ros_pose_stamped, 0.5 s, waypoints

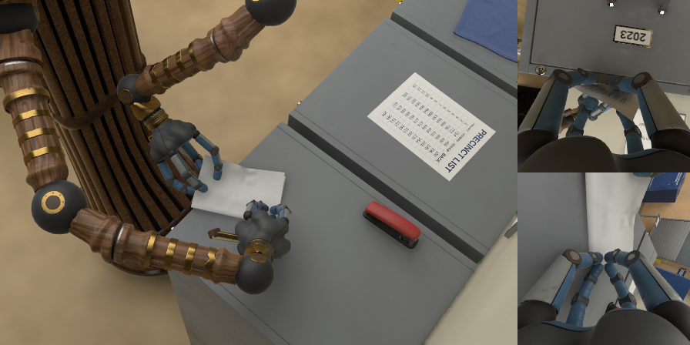R 736 -111 23, -38 66 -65, 38 75 54, 12, tips 0 -15 178, 15 0 179, 0 16 179, -15 0 178. L 553 -145 16, 85 -7 -52, -37 61 -70, 39, tips 0 26 179, 34 0 179, 0 -33 179, -34 0 179. Camera 1063 -601 1362, -28 37 -89, 76 65 4
right_pose: {position: {x: 0.7359, y: -0.1106, z: 0.0234}, orientation: {x: -0.116, y: -0.902, z: -0.331, w: 0.252}}
right_gripper: {position: 0.0117}
right_thumb: {thumb_x: 0.0000, thumb_y: -0.0155, thumb_z: 0.1783}
right_index: {index_x: 0.0153, index_y: -0.0004, index_z: 0.1789}
right_middle: {middle_x: 0.0000, middle_y: 0.0158, middle_z: 0.1787}
right_ring: {ring_x: -0.0151, ring_y: -0.0002, ring_z: 0.1784}
left_pose: {position: {x: 0.5532, y: -0.1453, z: 0.0162}, orientation: {x: -0.367, y: 0.789, z: -0.242, w: 0.428}}
left_gripper: {position: 0.0394}
left_thumb: {thumb_x: 0.0000, thumb_y: 0.0255, thumb_z: 0.1792}
left_index: {index_x: 0.0342, index_y: 0.0001, index_z: 0.1792}
left_middle: {middle_x: 0.0000, middle_y: -0.0335, middle_z: 0.1792}
left_ring: {ring_x: -0.0345, ring_y: -0.0003, ring_z: 0.1791}

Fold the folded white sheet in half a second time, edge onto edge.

right_pose: {position: {x: 0.7353, y: -0.1118, z: 0.0161}, orientation: {x: -0.117, y: -0.903, z: -0.328, w: 0.253}}
right_gripper: {position: 0.0228}
right_thumb: {thumb_x: 0.0000, thumb_y: -0.0266, thumb_z: 0.1833}
right_index: {index_x: 0.0161, index_y: -0.0004, index_z: 0.1795}
right_middle: {middle_x: -0.0001, middle_y: 0.0162, middle_z: 0.1792}
right_ring: {ring_x: -0.0282, ring_y: -0.0052, ring_z: 0.1845}
left_pose: {position: {x: 0.5538, y: -0.1453, z: 0.0158}, orientation: {x: -0.380, y: 0.781, z: -0.255, w: 0.425}}
left_gripper: {position: 0.0177}
left_thumb: {thumb_x: 0.0000, thumb_y: 0.0138, thumb_z: 0.1793}
left_index: {index_x: 0.0229, index_y: 0.0002, index_z: 0.1793}
left_middle: {middle_x: 0.0000, middle_y: -0.0223, middle_z: 0.1794}
left_ring: {ring_x: -0.0233, ring_y: -0.0003, ring_z: 0.1792}
